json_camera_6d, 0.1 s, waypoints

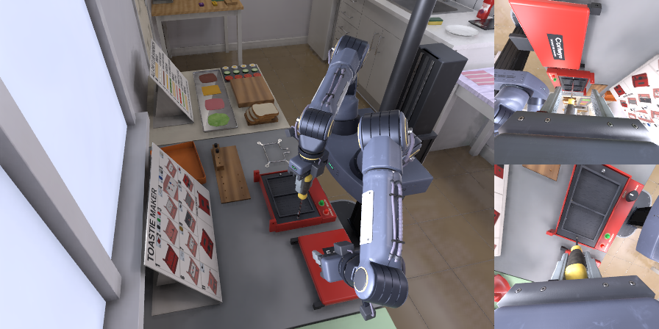R 168 63 912, -1 73 69, 79 -42 45, 29. L 203 219 762, -14 4 99, -98 15 -14, 56. Base. Camera 1691, -1 -73 -69
{"right": {"position": [0.168, 0.063, 0.912], "rotation": [-0.614, -0.546, 0.570, 0.789, -0.419, 0.450], "gripper": 0.029}, "left": {"position": [0.203, 0.219, 0.762], "rotation": [0.153, 0.988, -0.017, -0.978, 0.149, -0.144], "gripper": 0.056}, "base": [0.000, 0.000, 0.000]}

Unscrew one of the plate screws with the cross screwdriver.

{"right": {"position": [0.169, 0.065, 0.914], "rotation": [-0.621, -0.537, 0.571, 0.784, -0.425, 0.452], "gripper": 0.000}, "left": {"position": [0.203, 0.219, 0.762], "rotation": [0.142, 0.990, -0.024, -0.981, 0.137, -0.138], "gripper": 0.056}, "base": [0.000, 0.000, 0.000]}
